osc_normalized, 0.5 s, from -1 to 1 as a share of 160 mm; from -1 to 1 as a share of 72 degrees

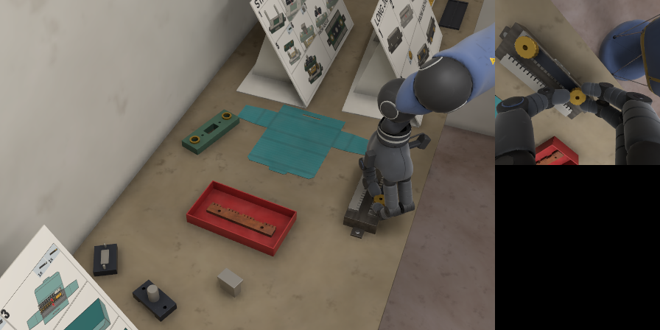R 493 -137 46, 0 0 -100, -89 45 0, 15, tips 0 -23 159, 15 15 160, -15 15 160. Base. Camera 86 670 987, 50 -52 -69, -73 -69 -1

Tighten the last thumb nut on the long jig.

[0.001, 0.006, 0.007, -0.004, -0.002, -0.529, 1.00, 0.000, 0.000, 0.000, 0.000, 0.000, 0.000, 0.000, 0.000, 0.000, 0.000, 0.000, 0.000]
